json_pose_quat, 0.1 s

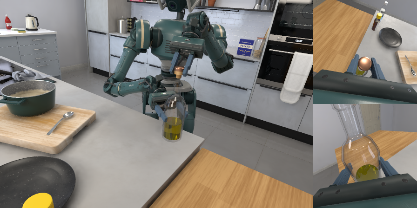R 596 -138 1058, 92 29 -26, 29 -96 -1, 78. L 597 -144 1228, 58 -40 -71, -56 -83 0, 34. Camera 1246 -343 1416, -89 18 -42, 17 98 7
{"right": {"position": [0.596, -0.138, 1.058], "rotation": [0.094, -0.784, -0.115, -0.603], "gripper": 0.078}, "left": {"position": [0.597, -0.144, 1.228], "rotation": [0.112, 0.884, -0.273, 0.361], "gripper": 0.034}}

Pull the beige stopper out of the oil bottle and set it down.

{"right": {"position": [0.595, -0.137, 1.059], "rotation": [0.094, -0.783, -0.115, -0.604], "gripper": 0.068}, "left": {"position": [0.597, -0.144, 1.231], "gripper": 0.000}}
